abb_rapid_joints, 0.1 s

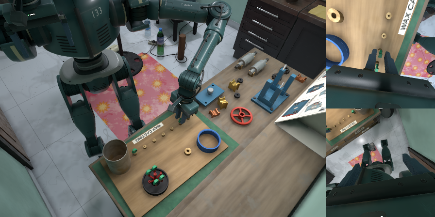R joints 136 37 -82 118 -40 101 -91, 245 -109 420, 0 0 -100, 0 -100 0, 110. L joints 85 61 -104 113 83 -69 -25, 406 250 57, 2 -10 -99, -98 -21 0, 21. Torso joints 434. Base. Camera 842 -41 808, -54 26 -80, 43 90 1
T_ROB_R: MoveAbsJ [136.1,37.2,-82.2,118.4,-39.8,100.9,-91.0], vmax, fine, tool0;
T_ROB_R: g_MoveTo 110.0;
T_ROB_L: MoveAbsJ [85.3,61.2,-104.3,113.4,82.8,-68.6,-24.7], vmax, fine, tool0;
T_ROB_L: g_MoveTo 21.4;
Set_torso [433.9];
Set_base [0.0,0.0,0.0];

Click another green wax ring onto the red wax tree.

T_ROB_L: MoveAbsJ [85.3,61.0,-104.3,113.3,82.8,-68.6,-24.7], vmax, fine, tool0;
T_ROB_L: g_MoveTo 9.0;
Set_base [-0.2,0.1,0.0];
